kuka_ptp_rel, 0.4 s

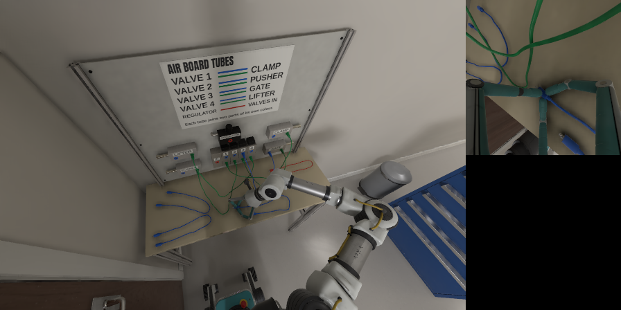R joints 111 69 -105 117 -73 54 -32, 504 -118 -11, 15 52 -84, -23 -81 -54, 10, tips 0 -10 165, 11 5 167, -11 5 167. Torso joints 204. Base. Head -16 53. Camera 217 -30 865, 57 -17 -80, -28 -96 0

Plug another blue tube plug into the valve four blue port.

PTP_REL {A1 3.43, A2 0.06, A3 0.05, A4 0.25, A5 2.13, A6 2.29, A7 0.75}
GRIP(0.0)
SET_index({index_x -1.0, index_y 0.9, index_z -1.1})
SET_middle({middle_x 1.0, middle_y -0.1, middle_z -1.1})
